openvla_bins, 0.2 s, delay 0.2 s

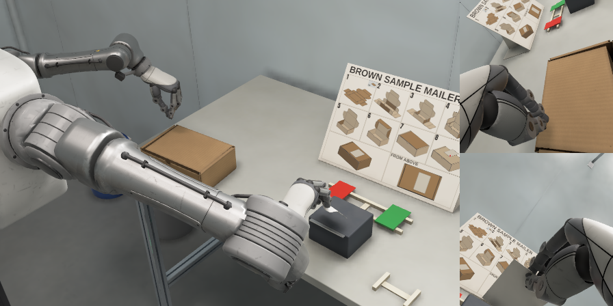R 201 104 1337, 60 10 79, 34 -93 -14, 0, tips 18 45 132, 23 56 135, 6 54 135, -11 47 129. L -187 -122 1776, 7 82 56, -99 -2 15, 0, tips 19 -52 132, 25 -58 137, 5 -48 131, -11 -56 132. Base. Camera 1846, -8 -82 -57

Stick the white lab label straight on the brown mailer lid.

122 123 133 128 128 128 0 128 128 128 128 129 129 128 128 128 128 128 128 128 128 128 128 128 128 0 128 128 128 128 128 128 128 128 128 128 128 128 128 128 128
